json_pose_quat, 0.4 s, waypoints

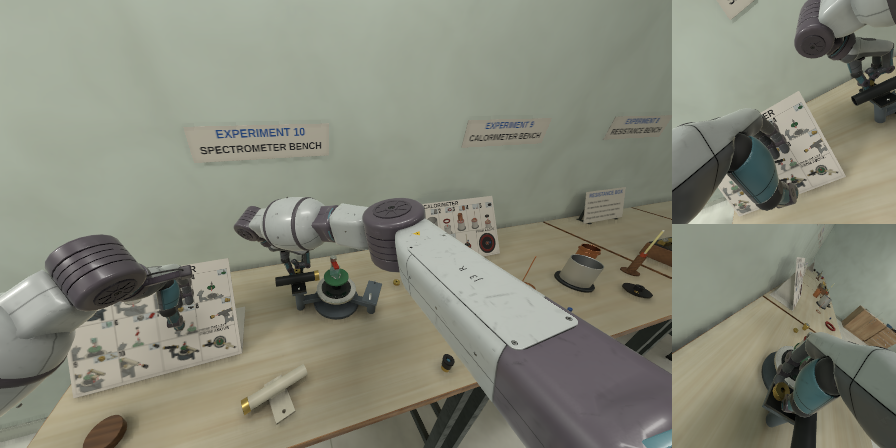R 803 35 1006, -1 0 -100, 10 -100 0, 1, tips 8 44 153, 36 76 155, 9 54 95. L 563 297 1117, 0 -1 -100, -96 -26 0, 52, tips 21 -22 153, 33 -94 154, 9 -95 154. Base. Head -9 29. Camera 144 -14 1556, 87 -13 -48, -15 -99 0
{"right": {"position": [0.803, 0.035, 1.006], "rotation": [0.001, -0.999, -0.050, 0.007], "gripper": 0.001, "thumb": [0.008, 0.044, 0.153], "index": [0.036, 0.076, 0.155], "middle": [0.009, 0.054, 0.095]}, "left": {"position": [0.563, 0.297, 1.117], "rotation": [0.001, 0.795, -0.607, 0.003], "gripper": 0.052, "thumb": [0.021, -0.022, 0.153], "index": [0.033, -0.094, 0.154], "middle": [0.009, -0.095, 0.154]}, "base": [0.000, 0.000, 0.000], "head": [-0.150, 0.503]}

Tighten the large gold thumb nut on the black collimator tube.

{"right": {"position": [0.802, 0.036, 1.006], "rotation": [0.001, -0.999, -0.050, 0.008], "gripper": 0.000, "thumb": [0.024, 0.046, 0.151], "index": [0.024, 0.072, 0.153], "middle": [0.009, 0.054, 0.094]}, "left": {"thumb": [0.021, -0.021, 0.153]}, "base": [0.000, 0.000, 0.001], "head": [-0.152, 0.503]}
